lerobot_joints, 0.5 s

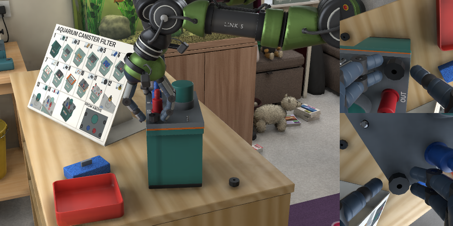R joints -15 44 43 -29 -102 -57, 711 -99 206, 8 10 -99, 32 94 12, 34, tips 0 -26 146, 12 25 147, -12 25 147. L joints -13 32 65 -4 -63 -167, 708 78 208, -13 -5 -99, 99 -3 -13, 34, tips 0 26 145, 12 -25 147, -12 -25 147. Torso joints 845. Base. Camera 666 1128 672, 0 -92 -40, -100 0 -2
{"right_j1.pos": -15.3, "right_j2.pos": 44.1, "right_j3.pos": 43.0, "right_j4.pos": -29.2, "right_j5.pos": -102.3, "right_j6.pos": -57.2, "right_grip.pos": 27, "right_thumb_x.pos": 0.0, "right_thumb_y.pos": -26.2, "right_thumb_z.pos": 145.6, "right_index_x.pos": 11.5, "right_index_y.pos": 25.2, "right_index_z.pos": 146.7, "right_middle_x.pos": -11.5, "right_middle_y.pos": 24.8, "right_middle_z.pos": 147.0, "left_j1.pos": -13.0, "left_j2.pos": 31.6, "left_j3.pos": 65.1, "left_j4.pos": -4.3, "left_j5.pos": -62.9, "left_j6.pos": -166.6, "left_grip.pos": 27, "left_thumb_x.pos": 0.0, "left_thumb_y.pos": 26.2, "left_thumb_z.pos": 145.2, "left_index_x.pos": 11.5, "left_index_y.pos": -24.8, "left_index_z.pos": 146.6, "left_middle_x.pos": -11.5, "left_middle_y.pos": -24.8, "left_middle_z.pos": 146.5, "t1.pos": 844.7, "forward.pos": 0.0, "left.pos": 0.0, "turn_left.pos": 0.0}

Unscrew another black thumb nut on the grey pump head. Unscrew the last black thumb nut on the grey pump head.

{"right_j1.pos": -15.5, "right_j2.pos": 42.6, "right_j3.pos": 45.3, "right_j4.pos": -31.4, "right_j5.pos": -98.5, "right_j6.pos": -66.0, "right_grip.pos": 13, "right_thumb_x.pos": 0.0, "right_thumb_y.pos": -18.2, "right_thumb_z.pos": 145.6, "right_index_x.pos": 11.5, "right_index_y.pos": 16.4, "right_index_z.pos": 146.8, "right_middle_x.pos": -11.5, "right_middle_y.pos": 15.6, "right_middle_z.pos": 147.0, "left_j1.pos": -13.8, "left_j2.pos": 31.8, "left_j3.pos": 64.8, "left_j4.pos": -10.6, "left_j5.pos": -64.1, "left_j6.pos": -155.2, "left_grip.pos": 14, "left_thumb_x.pos": 0.0, "left_thumb_y.pos": 19.2, "left_thumb_z.pos": 145.3, "left_index_x.pos": 11.5, "left_index_y.pos": -15.5, "left_index_z.pos": 146.7, "left_middle_x.pos": -11.5, "left_middle_y.pos": -15.9, "left_middle_z.pos": 146.5, "t1.pos": 844.7, "forward.pos": -0.1, "left.pos": 0.1, "turn_left.pos": 0.0}
